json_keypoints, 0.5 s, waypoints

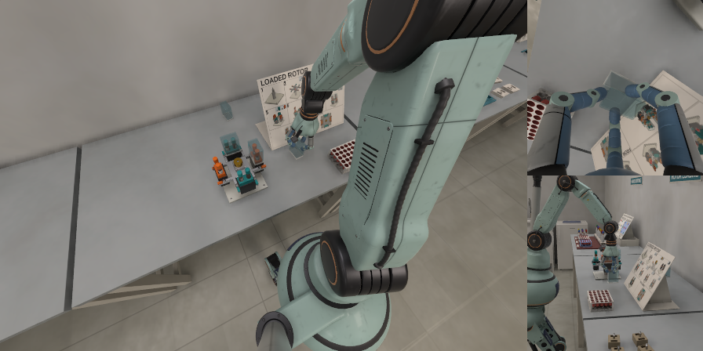R 388 -145 113, 0 0 -100, 100 6 0, 33, tips 0 -22 144, 23 12 145, -22 12 145. Base. Camera 32 182 665, 45 -21 -87, -42 -91 0
{"arm": {"points": [387.7, -145.3, 233.0, 362.0, -146.5, 112.9, 414.6, -143.5, 113.1], "thumb": [0.0, -21.8, 144.0], "index": [23.1, 11.7, 145.2], "middle": [-22.2, 12.1, 145.3]}, "base": [0.0, 0.0, 0.000]}

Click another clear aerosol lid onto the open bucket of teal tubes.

{"arm": {"points": [368.8, -84.4, 354.2, 355.3, -91.9, 233.7, 386.0, -69.8, 234.8], "thumb": [0.0, 2.0, 131.1], "index": [-12.0, -6.4, 121.3], "middle": [12.5, -6.5, 120.6]}, "base": [-0.1, 0.0, 0.000]}
